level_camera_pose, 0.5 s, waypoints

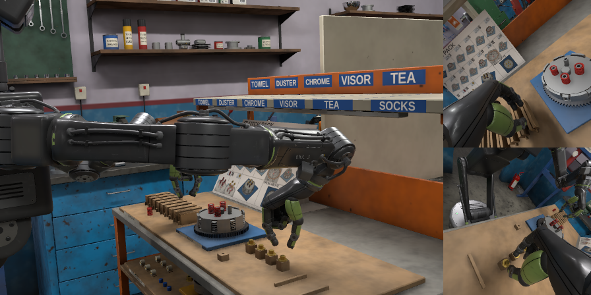R 110 325 908, 0 100 0, -86 -1 51, 10, tips 15 28 124, 16 62 125, 6 43 74, -10 40 66, -21 39 59. L -113 294 1253, 4 100 -2, -90 3 -44, 21, tips 15 -28 125, 23 -64 126, 6 -65 125, -10 -40 66, -22 -39 59. Base. Camera 398, -1 14 99, 100 5 0
R527581477500600500414499551010t500500500i500500500m500500500r500500500l500500500 L472574563504600498410503456021t500500500i500500500m500500500r500500500l500500500 B500500500

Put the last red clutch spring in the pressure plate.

R527581477500600500414499551008t500500501i500502501m500500501r500501500l501500501 L451579581501600500440500420021m500499500l501500500
